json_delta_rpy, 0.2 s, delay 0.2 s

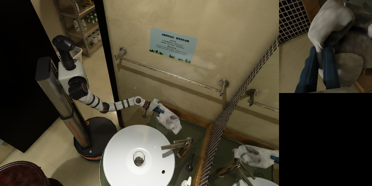R 607 -328 134, 75 -54 -38, -31 22 -92, 14. Camera 239 -904 1180, 20 60 -77, 95 -31 0

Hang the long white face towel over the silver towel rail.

{"arm": {"position": {"x": -11.1, "y": 11.8, "z": -23.8}, "rotation": {"roll": -0.7, "pitch": -0.9, "yaw": 0.3}, "grip": 0.00}}
